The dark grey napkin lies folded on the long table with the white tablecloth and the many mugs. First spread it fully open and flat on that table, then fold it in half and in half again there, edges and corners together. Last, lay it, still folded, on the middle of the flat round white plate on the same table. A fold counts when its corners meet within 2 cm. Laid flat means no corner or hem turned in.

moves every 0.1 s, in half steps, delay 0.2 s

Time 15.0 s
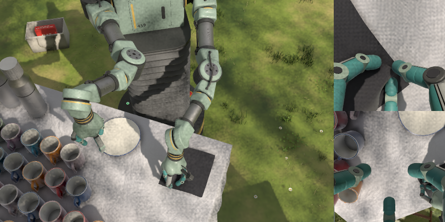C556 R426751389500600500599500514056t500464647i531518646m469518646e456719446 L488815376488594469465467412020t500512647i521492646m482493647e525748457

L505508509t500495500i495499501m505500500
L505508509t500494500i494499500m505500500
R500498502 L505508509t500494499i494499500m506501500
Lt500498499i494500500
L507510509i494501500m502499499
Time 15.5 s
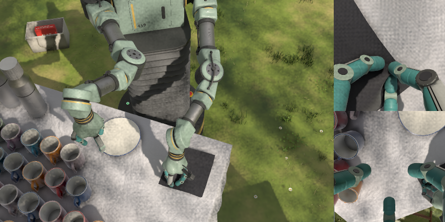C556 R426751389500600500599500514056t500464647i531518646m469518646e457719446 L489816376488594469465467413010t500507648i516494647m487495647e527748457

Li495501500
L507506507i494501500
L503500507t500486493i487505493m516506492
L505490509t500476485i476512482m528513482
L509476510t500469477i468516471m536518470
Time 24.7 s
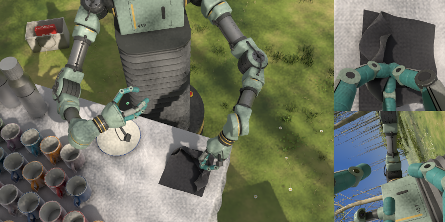C556 R467742424581504558450555566056t500464647i531518646m469518646e388759450 L520804388452584474419446476000t500505647i505498643m490494646e569749470

R537562496507526599500e516406466
R520562489504532594500e515408472
R503558480499536587500e514412478
R490554474496540583500e513410482
R477550468491544576500e511414486
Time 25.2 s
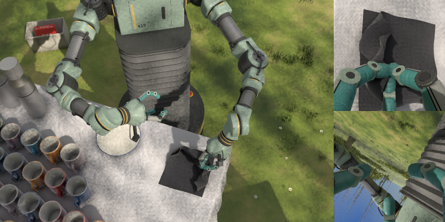C556 R478756424566553553436504577056t500464647i531518646m469518646e391740443 L520804388452584474419446476000t500505647i505498643m490494646e569749471

R468544464488548571500e510418490
R458538458485548564500e507424493
R451530457484548558500e509428495 Le491500494
R447522454481548552500e506434499
R443516454480546545500e506438501
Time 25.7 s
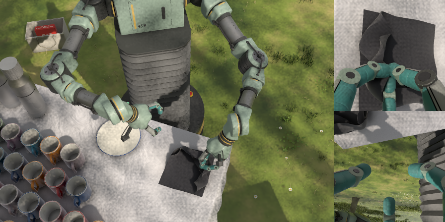C556 R473768417542585532467481592056t500464647i531518646m469518646e392723440 L520804388452584474419446476000t500505647i505498643m490494646e569749471

R441510453479544541500e506440503
R441506455479542537500e510442504
R442500458480540533500e507448505
R444496462479536529500e507452505
R445492466480534523500e505456505
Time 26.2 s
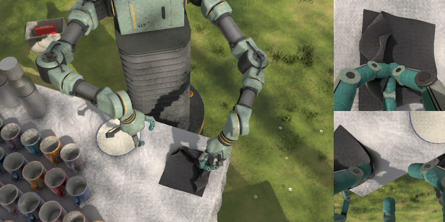C556 R461773406519598510503489599056t500464647i531518646m469518646e392710441 L520804388452584474419446476000t500505647i505498643m490494646e569749471

R450490469482530521500e503460509
R454490472483526517500e505470505
R461490477485522514500e506478503
R467492482488518512500e506482503
R472490485490514509500e504486503
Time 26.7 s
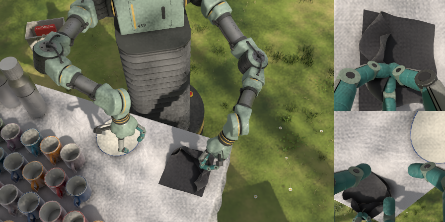C556 R450772398502600494527505596056t500464647i531518646m469518646e392701442 L520803388452584474419446476000t500505647i505498643m490494646e569749471

R479492490493510507500e506490501
R487494496e504494501
R492496499498504502500
hold
hold
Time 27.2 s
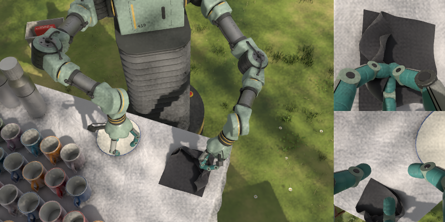C556 R445771395495599488536513592056t500464647i531518646m469518646e392697443 L520804388452584474419446476000t500505647i505498643m490494646e569749471

hold
R531516487493500503500
R560536472489500504500t500504499i495497499m505497499
R586554460485498507500t500501500i499500500m501500500
R593560453485500507500t500504499i495497499m505497499
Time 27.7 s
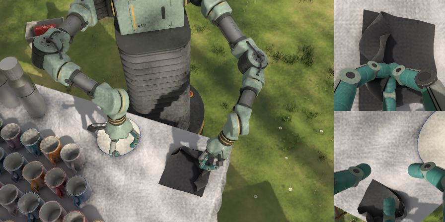C556 R446772393495599486537515592056t500464647i531518646m469518646e392697443 L519803388452584474419446476000t500505647i505498643m490494646e569749471

R595560453483500507500t500499501i501501501m499501501
R595560455483500505500
R593562457483500505500
R588564458483498505500t500499500
R584570462i501500500m499500500
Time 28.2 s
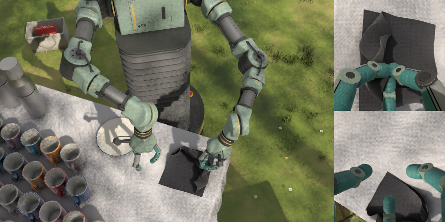C556 R465784383490597476536526590052t500466647i529517647m471517647e413706438 L520804388452584474419446476000t500505647i505498643m490494646e569749471

R579574465
R568574471496500501500
R559570478
R545560483
R530538493
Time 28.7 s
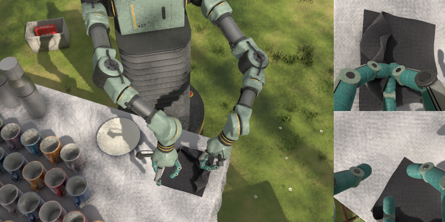C556 R481799375487595470534532588054t500465647i530517647m470517647e437721439 L520804388452584474419446476000t500505647i505497643m490494646e569749471

hold
hold
R495498505
hold
R495498505
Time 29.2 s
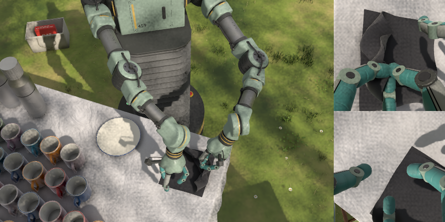C556 R487806373487594470534533588054t500465647i530517647m470517647e451732445 L520804388452584474419446476000t500505647i505497643m490494646e569749471

R497510506496500499500
R495530507491500503500
R492542509489500504500
R493544507
R495536505
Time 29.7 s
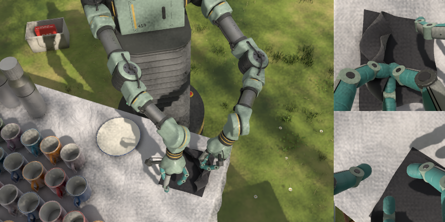C556 R487809373487594467534535587054t500465647i530517647m470517647e451733445 L520804388452584474419446476000t500505647i505497643m490494646e569749471

R497528506
R497518508
Rt500501500i498500500m501500500
Rt500505500i495499500m504499501
R495508507
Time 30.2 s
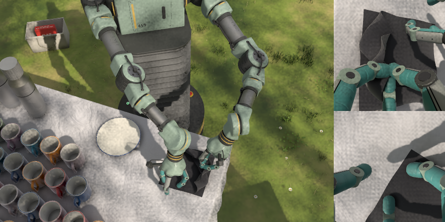C556 R487815373486592465534538586053t500465647i531516646m471516646e454739447 L520803388452584474419446476000t500505647i505497643m490494646e569749471

R497510508t500505500i495500501m504499501
R497508508t500505500i495500501m504499501
R497510508t500505500i495500500m505499500
R496510510t500505500i494500500
R498510510t500505500i494500500m505500500
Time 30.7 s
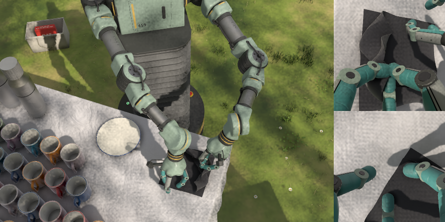C556 R487815373486593465534538586042t500472647i528513647m474513646e454739447 L520803388452584474419446476000t500505647i505497643m490494646e569749470

Rt500505500i494501500m505500501
R498508510t500505500i494501500
R498508510t500505500i494501500m505501501
R498510510t500505500i494501500m505500500
Rt500505500i494501500m505500500
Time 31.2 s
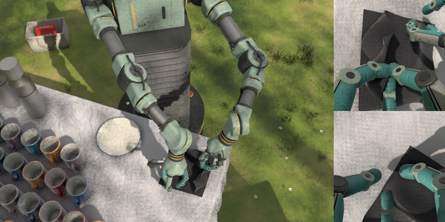C556 R488815373486592465534538586031t500480647i524509646m478509646e455740448 L520803388452584474419446476000t500505647i505497643m490494646e569749470

R496510511t500505500i494501500m505501500
R496508511t500505500m505501501
R496508511t500505500i494502501m501504501
R496508511t500505500i494502501
R496510511t500506499i493502500
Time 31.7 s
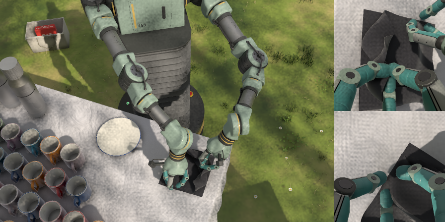C556 R489816374486592465534538586020t500488647i520506646m481506646e456740448 L520803388452584474419446476000t500505647i505497643m490494646e569749470

R498510512t500506500i493501500
R500510512t500505500i497504500
R500510512t500505500
Rt500501499i496503499m502504500
Rt500507495i486497495m512499496
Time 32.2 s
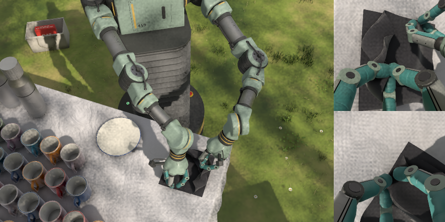C556 R489816374485592464534539586012t500496647i518505646m480506646e456740449 L520803388452584474419446476000t500505647i505497643m490494646e569749470

R498506514t500503500i494503500m504503501
R498498512i499505501m501505502
R498486514t500508496i485498494m511498496
R499476516t500519487i472489483m525490485
R498452522t500524480i465484473m532484476
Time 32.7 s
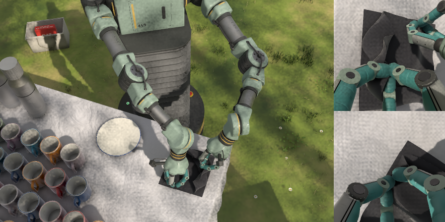C556 R489816375485592464534539586007t500500646i516505646m484506645e456740448 L520804388452584474419446476000t500505647i505497643m490494646e569749470

R497428530t500520484i471486477m527485479
R495430532
R494452523m526487480
Rt500493505i500503503m499503504
R497492506t500490505
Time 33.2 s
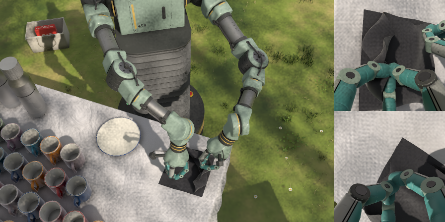C556 R490806379486592464534538586002t500506642i509502643m490504643e447729443 L520803388452584474419446476000t500505647i505497643m490494646e569749471

Ri498502503m500502503
Rt500493502i495501501m504500501
Ri493500500m506499500
Ri492499499m506498500
Ri492499498m507497499
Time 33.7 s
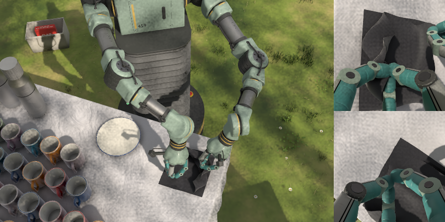C556 R490805379486593465534538586002t500498646i512503648m488505647e446726442 L520804388452584474419446476000t500505647i505497643m490494646e569749471

Rt500501499i492499496m506498497
Rt500512493i478491486m520490487
Rt500521486i467485474m531484475
Rt500525481i463483467m535481468
R497496504t500518486i469486475m528484476
Rt500511492i477490483m520488484e506508501 Le495504495
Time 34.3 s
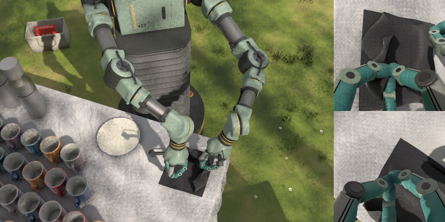C556 R490805379486593465534538586000t500499645i509502648m492505647e446726442 L520804388452584474419446476000t500505647i505497643m490494646e569749471

Rt500504497i485495491m512492492 L497494504
R497496504t500498500i494500497m503498497e500514500 Le499512494
Rt500497500i495501498m503499498e498516498 Le499516494
Re496520497 Le501522492
Rm504499498e498520498 Le501522492
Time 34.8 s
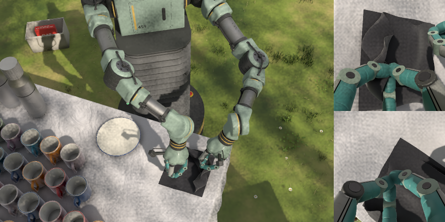C556 R490805379486592465534538586000t500498644i510503648m491505647e446727442 L520803388452584474419446476000t500505647i505497643m490494646e570750471

R497494504t500499500e498520500 Le501522492
Re500520500 L500496502e501524492
Re500524500 Le499524492
Re502524502 Le499524492
Re502524502 Le499524492
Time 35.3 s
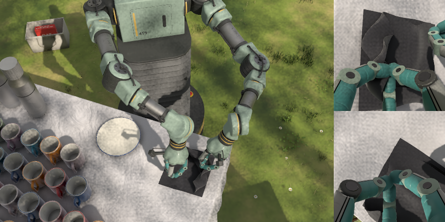C556 R490805380486592465534538586000t500497643i510503648m491506647e444729441 L520803388452584474419446476000t500505647i505497643m490494646e572754470

R498498502e504522503 L498496502e497520491
Rt500499500e504522503 L497498504e495518493
Ri495501498e504518503 Le495512493
hold
hold
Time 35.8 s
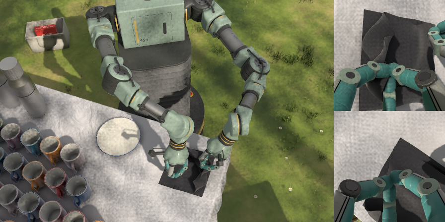C556 R490805380486593465534538586000t500497643i510503648m491505647e443732441 L520803388452584474419446476000t500505647i505497643m490494646e573759469

hold
L498498502
hold
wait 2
R496500499507500495500t500498501i496501499m503500499
R494500497514500492500t500488503i505506501m495504501
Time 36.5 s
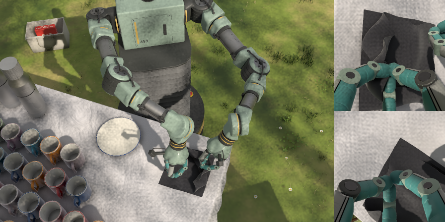C556 R490805380486593465534538586000t500496643i510503647m491505647e443733441 L520803388452584474419446476000t500505647i505497643m490494646e573759469

R495502495514500492500t500471504i519515502m481512502
R495504495t500465502i527518501m473516501
R496504497t500473499i523513499
R497502495t500487499i513507498m487507499
R497502495m495502499
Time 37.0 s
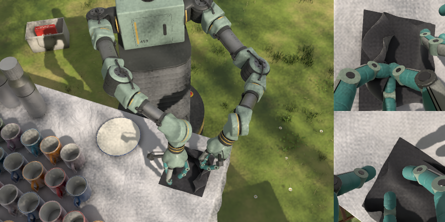C556 R489806378489595471535531588051t500466647i528518649m472517648e443735441 L520804388452584474419446476000t500505647i505497643m490494646e573760469

R497504495i501500499m499500499
R494504497t500501500
R494504497
R494504497i499499500
R497504495
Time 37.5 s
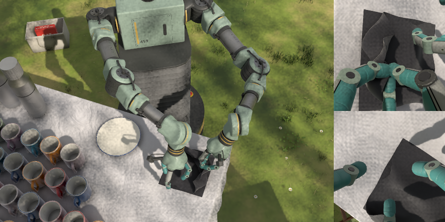C556 R489807377489595471535531588067t500458646i536521647m465521647e445737442 L520804388452584474419446476000t500505647i505497643m490494646e573760469

R497502495t500501501m501499500
R496502497
R494502497
R494502497
R495502495
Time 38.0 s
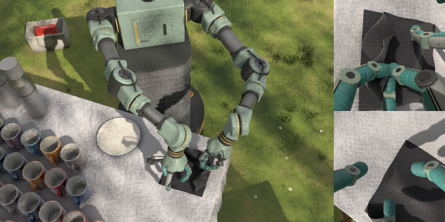C556 R489808375489595471535531588065t500460647i535521647m465520647e446739442 L520804388452584474419446476000t500505647i505497643m490494646e573760469

R496504497
R498512500
R498522502
R495526503
R495528503
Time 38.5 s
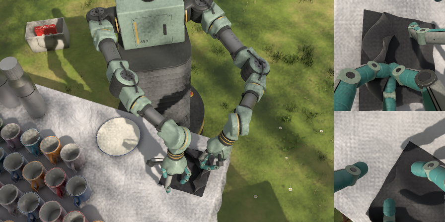C556 R489810374489595471535531588064t500460647i535521647m466520647e448741443 L520804388452584474419446476000t500505647i505497643m490494646e573760469

R495524505
R497522506
R497512506
hold
Ri499501500m499501500
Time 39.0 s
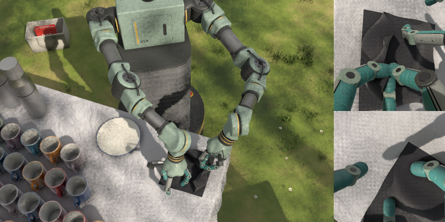C556 R489815374489595471535531588064t500460647i535519646m466519647e449744443 L520803388452584474419446476000t500505647i505497643m490494646e573760469

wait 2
Ri499502501m500502501
Rt500503499i497500500m503500500
R497508504t500510498i488495498m512494498
R497508506t500505500i496499501m504499501
Rt500501500i499500501m502500500
R497504508t500508498i491496498m510496498
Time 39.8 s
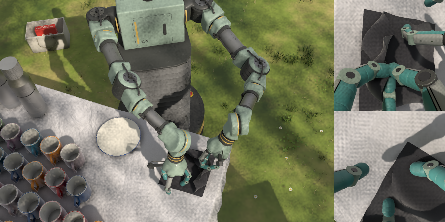C556 R489815374489595471535531588058t500463646i533518645m467518646e449745443 L520803388452584474419446476000t500505647i505497643m490494646e573760469

R499506508t500501500i499501501m501501501
Rt500503500i497500501m502500501
R499504508t500504499i493498499m507498499
Rt500501501i499501502m501501502
R499506508t500503500i496499500m505499500
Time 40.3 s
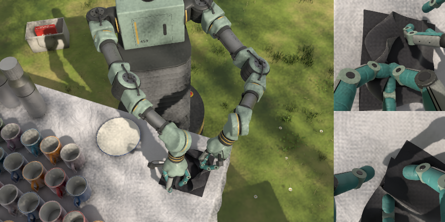C556 R489816375489595471535531588044t500469646i526513645m474513645e449745443 L520804388452584474419446476000t500505647i505497643m490494646e573760469

Rt500509498i488495496m513495496
R497506508t500502500i500502501m500502501
R497504508t500506498i492498498m508497497
Rt500498502i503503503m498503503
R499502508t500501502i501501503m500502503
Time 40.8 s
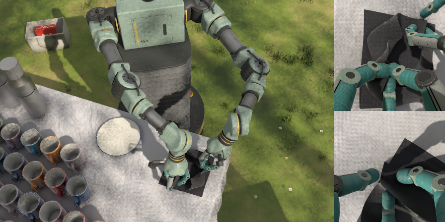C556 R490816375489595471535531588025t500477645i517509643m482509643e449745443 L520804388452584474419446476000t500505647i505497643m490494646e573760469

Rt500501502i501502503m499502503
R501504508t500504500i499501502m501501502
Rt500505500i499501502m501501502
R501504508t500507497i493498497m508497497
R499506508t500502500i499502501m501502501
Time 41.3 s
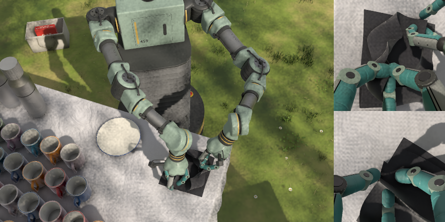C556 R490816376489595471535531588023t500478647i517508645m484508645e448745443 L520803388452584474419446476000t500505647i505497643m490494646e573760469

R499506508t500504500i497501501m503501501
R499502508t500502502
R499504508t500503501m502501502
R499506508t500505500i497501501m503501501
R499506508t500506499i497501501m503501501
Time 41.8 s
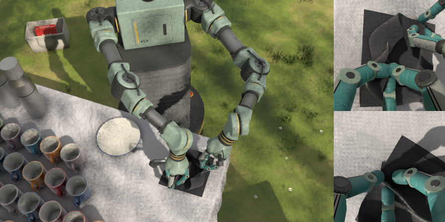C556 R491816376489595471535531588013t500484647i514505645m487505645e448744443 L520803388452584474419446476000t500505647i505497643m490494646e573760469

R499506508t500507499i496501501m504501501
R499506508t500506500i495501501m504500501
Rt500506499m505500500
Rt500507499i494500500m506500500
Rt500508499i493500500m507500500
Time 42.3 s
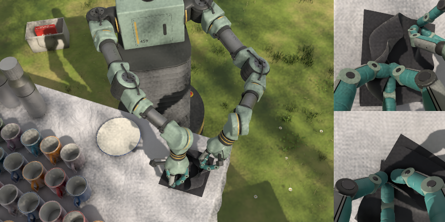C556 R491816377489595471535531588008t500489648i513503647m489503647e448744443 L520803388452584474419446476000t500505647i505497643m490494646e573760469

R499504506t500507499i498503500m506500500
R497500506t500506497i495501498m505500498
R497490508t500517490i481492488m519492488
R496476511t500526482i469485476m530485475
R497454518t500530478i466481470m535482468
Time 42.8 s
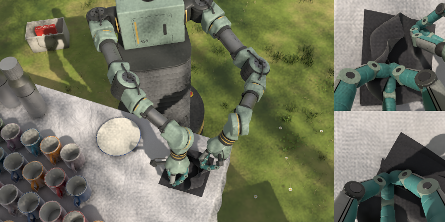C556 R491816377489595471535531588000t500494648i509503647m492502647e448744443 L520804388452584474419446476000t500505647i505497643m490494646e573760469

R497430528
R497430530
R496450522
hold
hold
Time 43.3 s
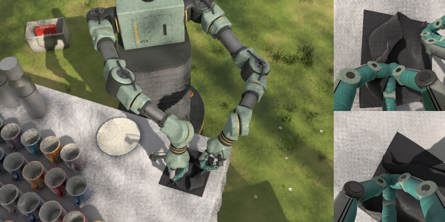C556 R491807380489595471535531588000t500495647i504504645m494503647e444736442 L520804388452584474419446476000t500505647i505497643m490494646e573760469

hold
Rt500526481i472483474m531483472
Rt500520486i478487482m525487480
Rt500513491i485491490m517492488
Rt500506495i493496495m509496494
R495498503t500502498i498500499m504500498
hold
Rt500503498i498500499
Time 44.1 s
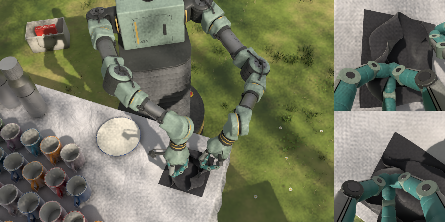C556 R491805381489595471535531588000t500494647i506504646m493503647e443734442 L520804388452584474419446476000t500505647i505497643m490494646e573760469

hold
hold
R497496504502494500500t500500499i500500499m502501498
R497496506504486499500t500487500i510507501m491507500
R497496506507480497500t500475501i522513502m478514501
R497496506507476497500t500473500i524514501m475515501
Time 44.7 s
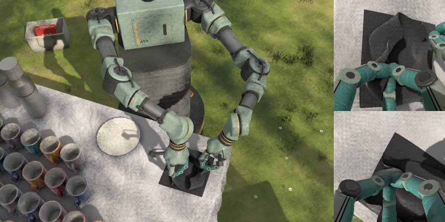C556 R491805381489595471534531589001t500492646i507505646m493505646e443734441 L520804388452584474419446476000t500505647i505497643m490494646e573760469

R499498506507476497500t500481500m482510500
R499498506505476497500i509504499
R499498506505476497500
R499498506505476497500i501500500m499500500
R499498506507476497500t500501500m500499500
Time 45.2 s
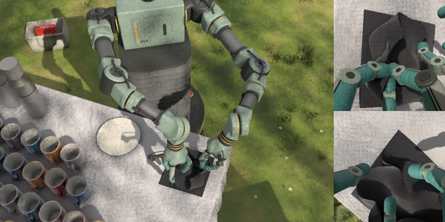C556 R491805382495596474519526595058t500463647i531519647m469519647e440734441 L520804388452584474419446476000t500505647i505497643m490494646e573760469

R499498506507478497500
R497496506507478497500i499499500m501499500
R497496506507478497500
R497496506507476497500
R499498504507476497500
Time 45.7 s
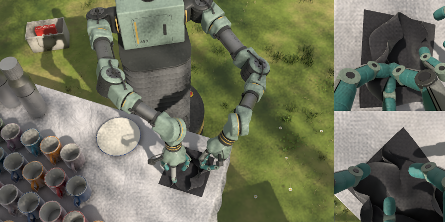C556 R492805383501598478504522598057t500464647i532519647m468519647e437734440 L520804388452584474419446476000t500505647i505497643m490494646e573760469

R499498504507476497500
R499500504505478497500
R499516504505484497500
R502534502
R506546501
